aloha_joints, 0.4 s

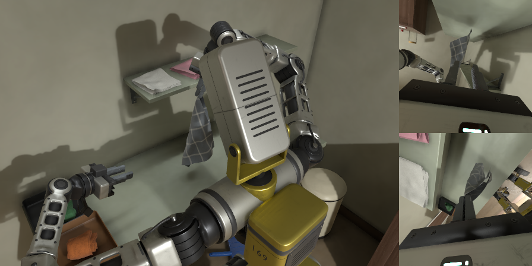R joints 122 39 -73 100 112 -104 -54, 394 -123 392, 28 18 -94, -79 -52 -33, 2. L joints 63 78 -64 112 151 -55 -75, 399 173 219, 9 -95 -31, 100 10 0, 30. Torso joints 322. Base. Camera -303 468 917, 61 -52 -60, -65 -76 0
[1.100, 1.355, -1.115, 1.949, 2.640, -0.952, -1.302, 0.27, 2.124, 0.675, -1.271, 1.745, 1.954, -1.818, -0.940, 0.02, 0.322, 0.000, 0.000, 0.000]

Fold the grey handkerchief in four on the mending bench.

[1.098, 1.354, -1.116, 1.948, 2.640, -0.952, -1.306, 0.27, 2.168, 0.590, -1.314, 1.655, 1.975, -1.817, -0.997, 0.05, 0.323, 0.000, 0.000, 0.000]
